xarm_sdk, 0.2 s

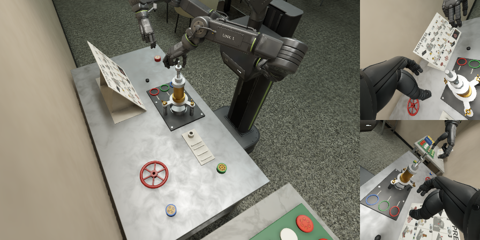R 493 -238 322, 0 0 -100, 11 99 0, 45, tips 13 10 104, 20 68 106, 5 68 105, -8 34 55, -17 33 50. L 492 30 367, 0 -1 -100, -87 49 0, 49, tips 13 -9 105, 20 -70 105, 5 -70 105, -8 -34 55, -18 -33 50. Base. Camera 816 653 916, -29 -53 -80, -88 48 0
right.set_servo_cartesian([493.1, -238.5, 321.9, 179.9, 0.1, 173.9])
right.set_gripper_position(479)
right.move_thumb(12.6, 10.3, 104.3)
right.move_index(19.9, 68.2, 105.6)
right.move_middle(5.1, 68.4, 105.4)
right.move_ring(-8.2, 33.5, 55.4)
right.move_little(-17.4, 33.0, 50.1)
left.set_servo_cartesian([492.1, 29.9, 366.8, -180.0, -0.4, -119.6])
left.set_gripper_position(514)
left.move_thumb(12.9, -8.5, 104.7)
left.move_index(19.8, -69.6, 105.2)
left.move_middle(5.4, -70.2, 105.1)
left.move_ring(-8.4, -33.6, 55.4)
left.move_little(-18.2, -33.1, 50.2)
base.move(0.0, 0.0, 0.0)

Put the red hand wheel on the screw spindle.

right.set_servo_cartesian([493.2, -238.3, 321.9, 180.0, 0.1, 173.9])
right.set_gripper_position(482)
right.move_thumb(12.6, 10.2, 104.3)
right.move_index(19.9, 68.0, 105.6)
right.move_little(-17.2, 33.0, 50.2)
left.set_servo_cartesian([529.9, 77.8, 356.8, -180.0, 0.1, -109.0])
left.move_thumb(13.0, -8.6, 104.7)
left.move_index(19.8, -70.6, 105.2)
left.move_little(-18.1, -33.2, 50.2)
base.move(-0.1, 0.0, 0.0)
